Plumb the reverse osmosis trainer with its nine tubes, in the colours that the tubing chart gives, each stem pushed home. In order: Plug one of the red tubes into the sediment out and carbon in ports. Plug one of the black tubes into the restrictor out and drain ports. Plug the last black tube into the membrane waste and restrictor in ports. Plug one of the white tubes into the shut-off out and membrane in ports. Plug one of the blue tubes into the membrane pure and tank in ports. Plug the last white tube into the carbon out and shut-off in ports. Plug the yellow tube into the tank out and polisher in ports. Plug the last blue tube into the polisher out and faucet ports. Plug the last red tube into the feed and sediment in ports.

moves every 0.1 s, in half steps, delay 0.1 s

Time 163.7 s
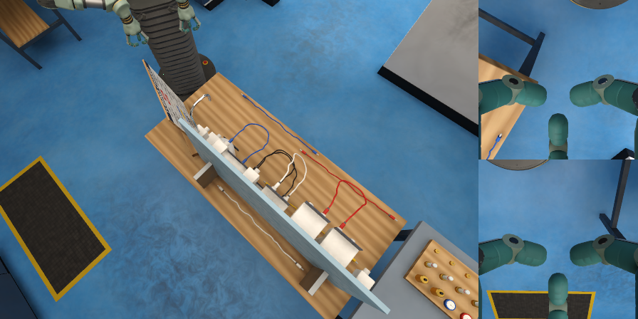C571 R344763518500600500533500405024t500480633i517510632m482510632e281676497 L415763542500600500467500595024t500520633i517490632m482490632e474682569

B503435551
B503437550
B503439548
B502441546
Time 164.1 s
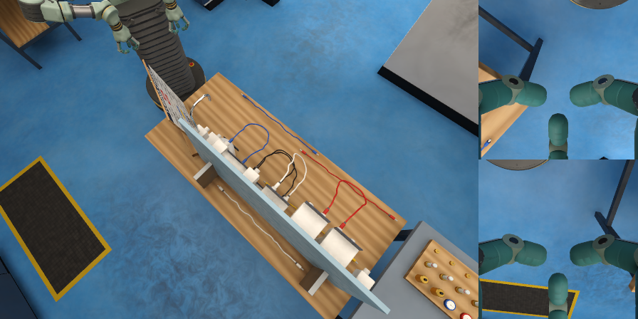C571 R332763507500600500546500411024t500480633i517510632m482510632e274676477 L399763542500600500454500589024t500520633i517490632m482490632e454682577

B502444544
B502447542
B502450539
B501453537
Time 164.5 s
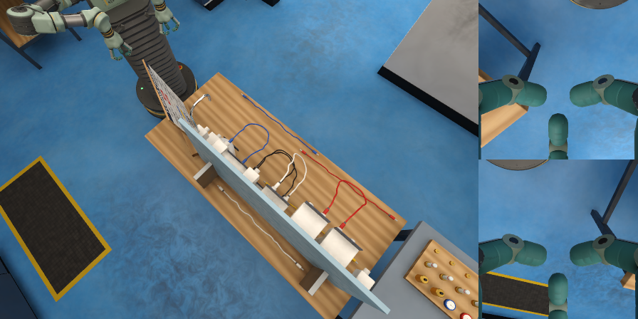C571 R324763496500600500557500418024t500480633i517510632m482510632e270676460 L385763539500600500443500582024t500520633i517490632m482490632e436682581

B501456535
B501459532
B501463529
B501467526
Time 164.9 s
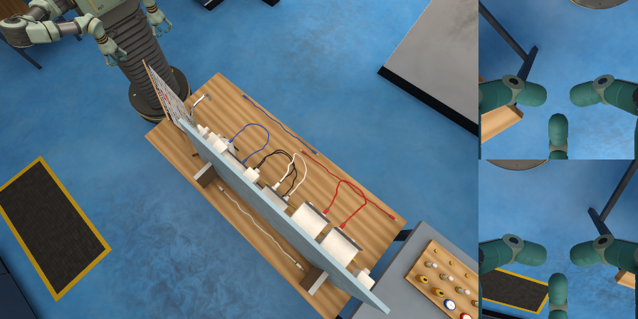C571 R318763487500600500565500424024t500480633i517510632m482510632e268676447 L375763536500600500435500576024t500520633i517490632m482490632e422682583

B501470523
B501474521
B500478518
B500482514
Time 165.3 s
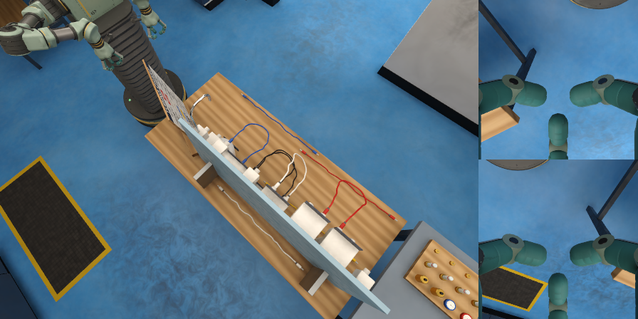C571 R315763481500600500570500429024t500480633i517510632m482510632e268676438 L369763534500600500430500571024t500520633i517490632m482490632e413682584

B500485511
B500489508
B500494505
B500497502
